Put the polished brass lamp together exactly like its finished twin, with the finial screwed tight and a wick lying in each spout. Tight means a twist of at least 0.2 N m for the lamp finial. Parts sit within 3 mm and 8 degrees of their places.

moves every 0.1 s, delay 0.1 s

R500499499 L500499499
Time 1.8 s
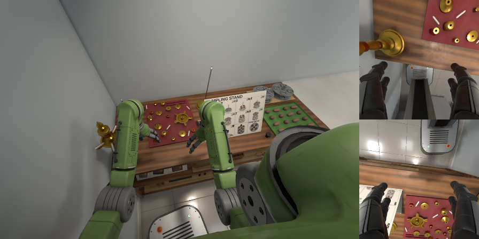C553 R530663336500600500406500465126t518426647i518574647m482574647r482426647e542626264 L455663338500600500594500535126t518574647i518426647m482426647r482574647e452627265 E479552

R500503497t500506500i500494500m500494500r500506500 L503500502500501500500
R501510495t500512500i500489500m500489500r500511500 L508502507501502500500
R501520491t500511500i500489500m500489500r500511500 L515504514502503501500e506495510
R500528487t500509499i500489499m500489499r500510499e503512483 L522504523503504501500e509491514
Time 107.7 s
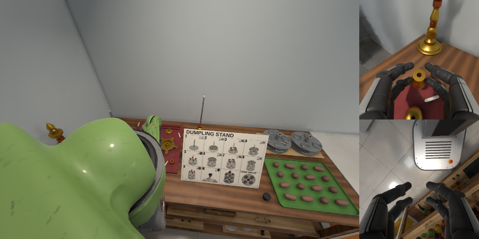C542 R560712221500600500436500577029t518477647i518523646m482523646r482477647e512634164 L421672368430557457447500585021t519518646i518482647m482479647r482521647e474625320 E550542

L498498501501496498500m500523492r500478492
L496498503503492496500m500523491
L494498507505485494500m500524491
L494498510507478493500r500477491
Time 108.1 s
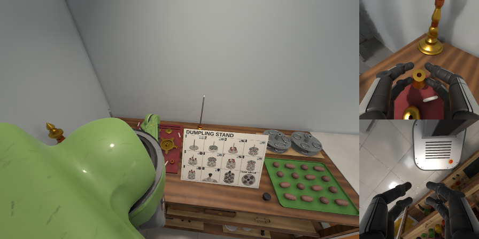C542 R560712222500600500436500577029t518477647i518523646m482523646r482477647e512634164 L420672369435560454442500582021t519518646i518482647m482479647r482521647e472623323 E550542

L496497514510470491500m500525491
L501497515512462491500m500525490r500476491
L507495516514457493500
L513493516514454495500m500526489r500475490
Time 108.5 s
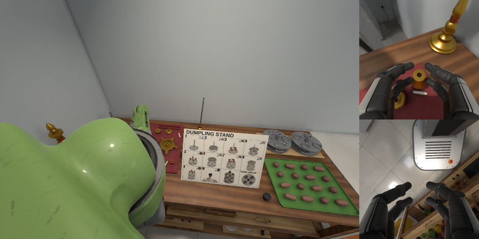C542 R560711221500600500436500577029t518477647i518523646m482523646r482477647e512634163 L420673374465572441414499551021t519518646i518482647m482479647r482521647e461607339 E550542

L519492517513453497500
L523491517512452499500r500474490
Re501499499 L528490517510451501500m500527489e490514489
L534488517507451502500r500473489e498522482
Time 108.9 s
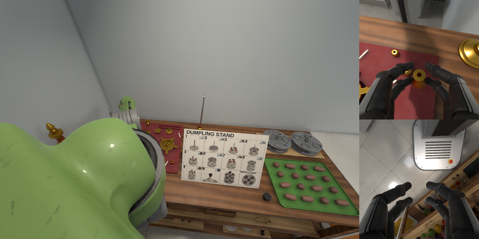C542 R560711221500600500436500577029t518477647i518523646m482523646r482477647e512634163 L429671381507583445401499486021t519518646i518482647m482479647r482521647e451592347 E550542

Re502500500 L539486517504451501500m500528488e503514481
Re501502499 L543481518502451500500e506506481
L547477518499452497500r500472489e510509480
Re501501499 L549469520497455494500m500529487r500472488e511507480
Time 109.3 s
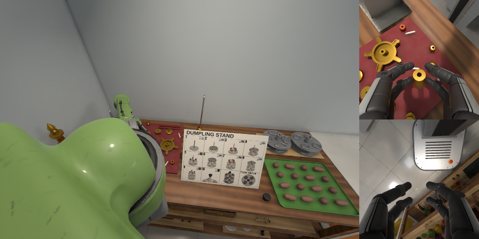C542 R560712221500600500436500577029t518477647i518523646m482523646r482477647e512634163 L445666390537587468435500424021t519518646i518482647m482479647r482521647e452599339 E550542

L549466520497460489500r500471488e511506482
Re501501500 L548463519497465486500e510504483
L545458519499471483500m500530487e509505484
L542456518500477481500m500530486r500470487
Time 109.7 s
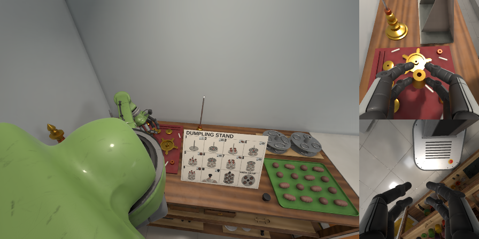C542 R560713221500600500436500577029t518477647i518523646m482523646r482477647e512635164 L466653399560580493488500401021t519518646i518482647m482479647r482521647e456602332 E550542

L539451518502483481500
L537449517502488482500m500531486
L536448517503492485500r500469487
L534447516503496489500m500531485r500469486
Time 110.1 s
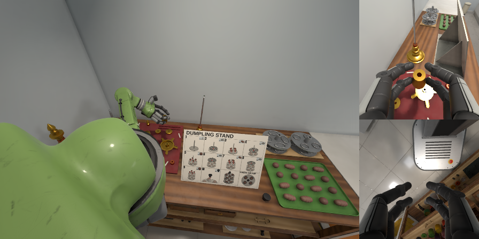C542 R560713221500600500436500577029t518477647i518523646m482523646r482477647e512635164 L482634408577562512515500401021t519518646i518482647m482479647r482521647e460601328 E550542

L533445516502501493500r500468486e507483515
L533445516501505497500m500532485e508478523
L535449515500507501500e511472527
L538454513500508503500m500532484r500467485e514471527
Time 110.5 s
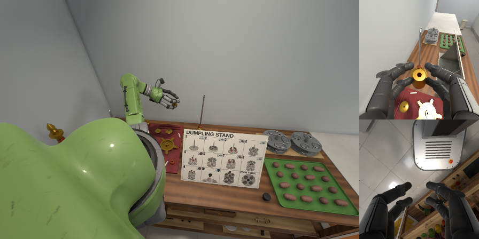C542 R560712221500600500436500577029t518477647i518523646m482523646r482477647e512635164 L496611415584553513515500401021t519518646i518482647m482479647r482521647e463593334 E550542

L539465509500507503500m500533484e517476522
R500500499 L537476505501505503500r500466485e517483515
L530486502501503502500e515491508
L521494500r500466484e510497503
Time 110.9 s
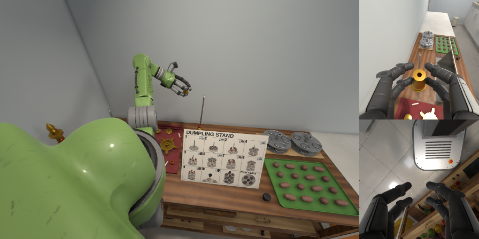C542 R560712221500600500436500577029t518477647i518523646m482523646r482477647e511635163 L512596419582557504505500400021t519518646i518482647m482479647r482521647e470582343 E550542

L510497499m500534483r500465484e505500501
Le501501500
Lr500465483
Lm500535483r500464483
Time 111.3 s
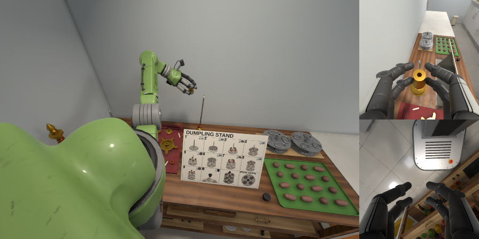C542 R559712221500600500436500577029t518477647i518523646m482523646r482477647e511635163 L518595420582557503504500400021t519518646i518482647m482479647r482521647e473582344 E550542

L500499498
Lm500535482r500464482
hold
Lm500536482r500463482
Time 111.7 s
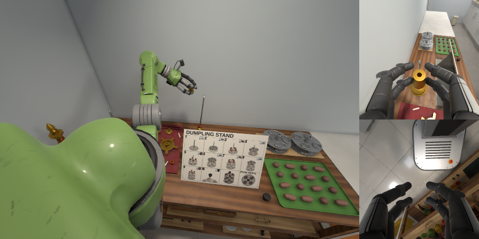C542 R560712221500600500436500577029t518477647i518523646m482523646r482477647e511635163 L518595420582557504504500400021t519518646i518482647m482479647r482521647e473582344 E550542

L502498498
L510498498m500536481
L520498499r500463481
L530499499m500537481
L534499499500500500500
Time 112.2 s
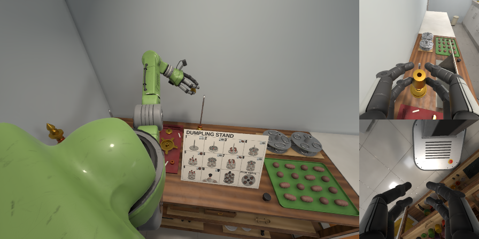C542 R560712221500600500436500577029t518477647i518523646m482523646r482477647e512635163 L522595420582557504504500400021t519518646i518482647m482479647r482521647e475582344 E550542

L532500499
L525501499
L515503498
L508504498r500463480
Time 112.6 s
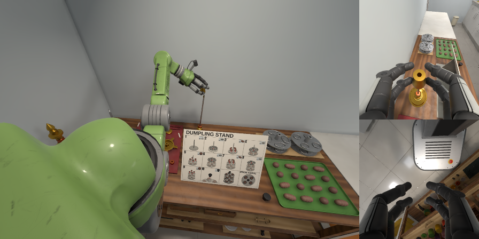C542 R559712221500600500436500577029t518477647i518523646m482523646r482477647e511635163 L535596420582557503504500400021t519518646i518482647m482479647r482521647e481583345 E550542

L503505498
L501506498
L500506498
L500508498
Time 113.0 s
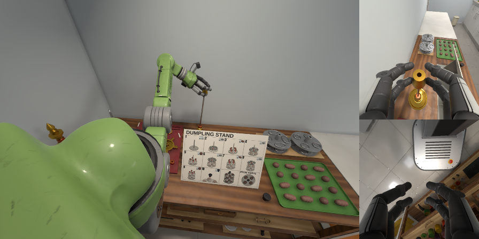C542 R559712221500600500436500577029t518477647i518523646m482523646r482477647e511635163 L537599420582557503504500400021t519518646i518482647m482479647r482521647e482585344 E550542

L500513498
L500521498
L500530499
L500539499
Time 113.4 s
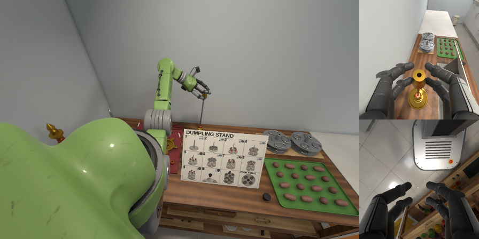C542 R560712221500600500436500577029t518477647i518523646m482523646r482477647e512635163 L537605420582557504504500400021t519518646i518482647m482479647r482521647e482589344 E550542

L500546499
L500551498
L500551498
L500549498
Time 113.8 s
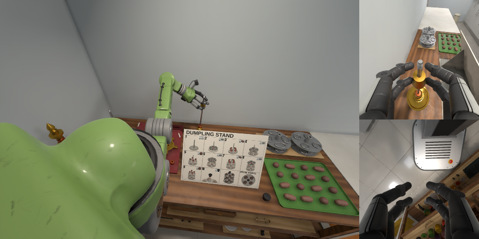C542 R560712221500600500436500577029t518477647i518523646m482523646r482477647e512635163 L537624420582557503504500400021t519518646i518482647m482479647r482521647e482598342 E550542

L500546498
L500542499
L500537499
L500531499
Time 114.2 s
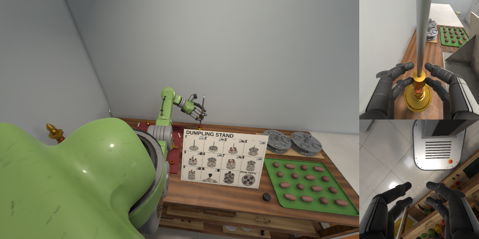C542 R560712221500600500436500577029t518477647i518523646m482523646r482477647e512635163 L537644420582557503504500400021t519518646i518482647m482479647r482521647e482606341 E550542

L500526498
L500520498
L500515499
L500510499
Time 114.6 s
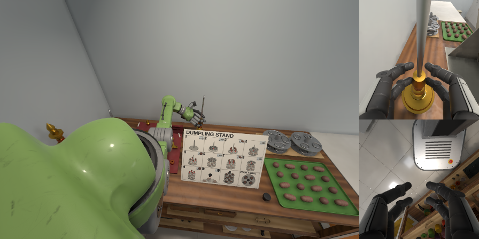C542 R560712221500600500436500577029t518477647i518523646m482523646r482477647e511635163 L537656420582557503504500400021t519518646i518482647m482479647r482521647e482609342 E550542

L500504498
hold
hold
Lt500502500i500498500m500536481r500464481
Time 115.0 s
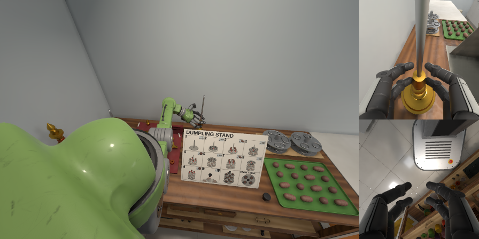C542 R560712222500600500436500577029t518477647i518523646m482523646r482477647e512635164 L537659421582557504504500400021t519518646i518482647m482479647r482521647e482610343 E550542

Lt500507501i500493500m500530484r500470484
Lt500513500i500487499m500524486r500476486
Lm500522487r500478487
Li500493500m500520489r500480489
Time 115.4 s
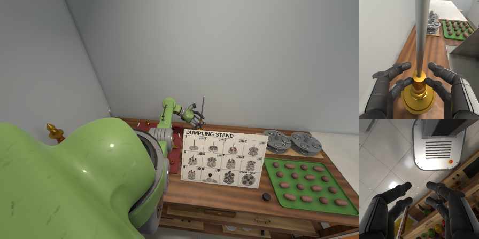C542 R559712222500600500436500577029t518477647i518523646m482523646r482477647e512635163 L537659421582557504504500400038t519528647i518474646m482479645r482521645e482610342 E550542

Lt500502500m500519491r500482491
Lm500517492r500484493
L495496499m500515494r500486494
L488492498m500514495r500487496
L476485496500499500500m500512496r500489497
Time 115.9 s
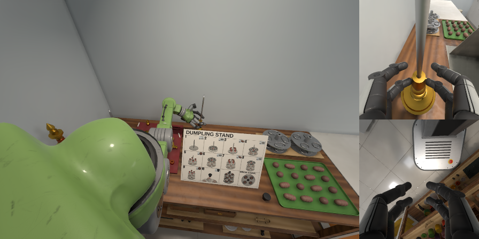C542 R559712222500600500436500577029t518477647i518523646m482523646r482477647e511635163 L537659420582557503504500400047t519532646i518469647m482478644r482521643e481610342 E550542

L465480493500498500500m500510497r500491498e485505489
L457483485500495500500m500492503r500507503e482515479
L450488478500492501500m500483506r500517505
L445495472500490501500m500482505r500518505
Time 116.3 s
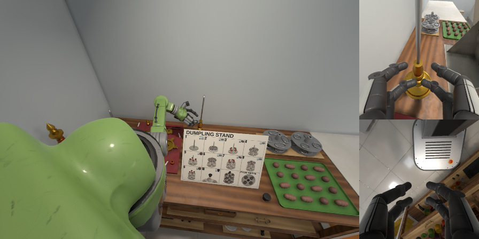C542 R559712221500600500436500577029t518477647i518523646m482523646r482477647e512635163 L524653418582557507508500400047t519532647i518469647m482487641r482513642e476613336 E550542

L444500470499490501500m500488503
L445506467499490501500r500506501
L448512465499489501500
L455519460499489500500
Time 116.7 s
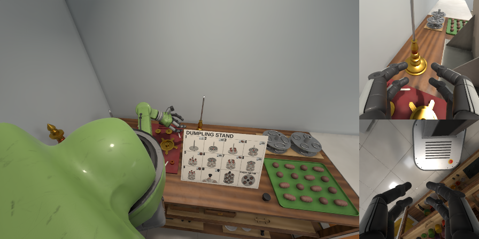C542 R560713222500600500436500577029t518477647i518523646m482523646r482477647e512635164 L501653407578559519524500403047t519532647i518469647m482470646r482530647e468622320 E550542

L465525454500491500500
L480528449500493500500
L496528445500494499500
L508524449500496498500
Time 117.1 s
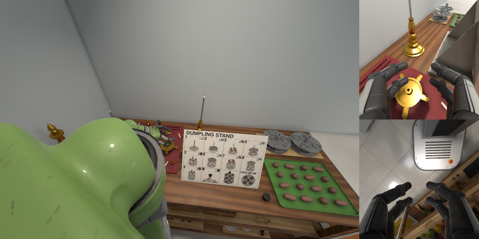C542 R560713222500600500436500577029t518477647i518523646m482523646r482477647e512635163 L486663389575559531537501407047t519532647i518469647m482469646r482531646e469630299 E550542

L514518456500498498500
L514513467500499499500
L511510477
L507506488500500499500
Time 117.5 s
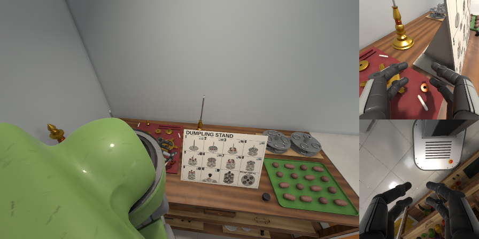C542 R559713222500600500436500577029t518477647i518523646m482523646r482477647e512635164 L489671371574558535542501409047t519532647i518469647m482469646r482531646e476634280 E550542

hold
L500500499
hold
hold
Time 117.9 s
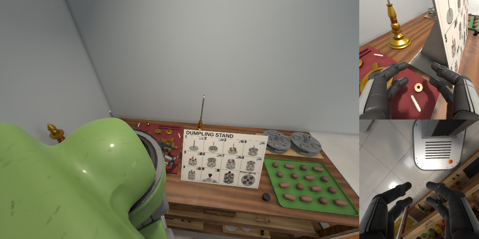C542 R560713222500600500436500577029t518477647i518523646m482523646r482477647e512635164 L491672368574557535542500409047t519532647i518469647m482469646r482531646e478634277 E550542

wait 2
L501500500
L501500501
hold
L500500500
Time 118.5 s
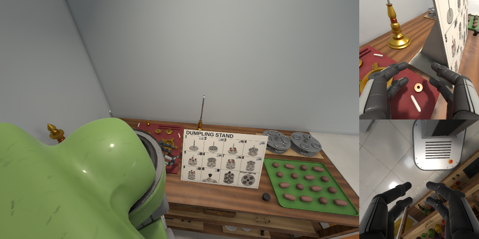C542 R560713222500600500436500577029t518477647i518523646m482523646r482477647e512635164 L491673368574557535542500409047t519532647i518469647m482469646r482531646e478634277 E550542

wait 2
L500507500t500496500i500503500m500503500r500497500
L500515500t500494499i500509498m500509498r500491498
L500521500t500498500i500502500m500502500r500498500
L500524499t500494499i500509498m500508498r500492498
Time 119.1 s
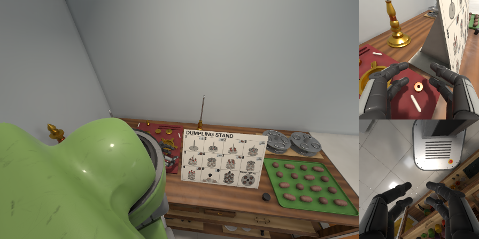C542 R560713222500600500436500577029t518477647i518523646m482523646r482477647e512635164 L491676368574557535542500409041t519528646i518472646m482472646r482528646e478635277 E550542

L500523500t500501501i500498501m500498501r500502501
L500520499
L500514500500500501500m500496501
L500511499t500501500
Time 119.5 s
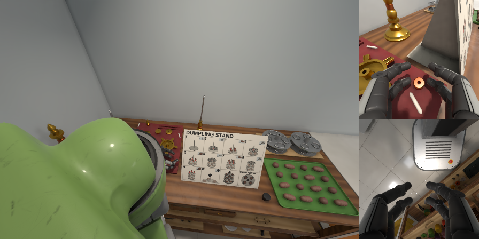C542 R560713222500600500436500577029t518477647i518523646m482523646r482477647e512635164 L491685368575557534542500409037t519527647i518474646m482474646r482526646e477637278 E550542

hold
L500501500500500500500
hold
hold
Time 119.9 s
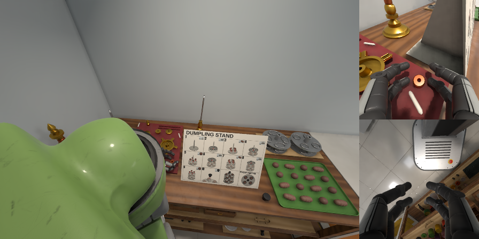C542 R560713222500600500436500577029t518477647i518523646m482523646r482477647e512635164 L491688368574557534542500409039t519528647i518473647m482472646r482527646e477638278 E550542

Lt500497500i500503500m500502500r500497500
Lt500495500i500505500m500505500r500495500
Lt500495500i500505500
Lt500495500i500505500m500504500r500495500
Lt500495500i500505500m500504500r500495500
